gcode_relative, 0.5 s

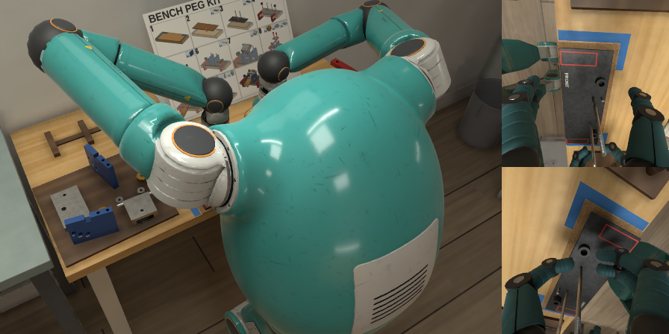R 295 -92 50, -2 3 -100, -88 -47 1, 28, tips 0 -23 129, 12 21 130, -12 22 130. L 266 73 70, 2 1 -100, 100 -2 2, 126, tips 0 75 145, 12 -74 147, -12 -74 147. Base. Camera -391 417 934, 54 -37 -75, -53 -85 3

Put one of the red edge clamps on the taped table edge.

T1 G91 G1 X0.1 Y-0.5 Z3.3 A0.0 B0.0 C0.0 S59.5
T1 M100 (thumb) 0.0 -22.6 14.3
T1 M100 (index) 0.0 24.6 14.8
T1 M100 (middle) 0.0 23.1 14.3
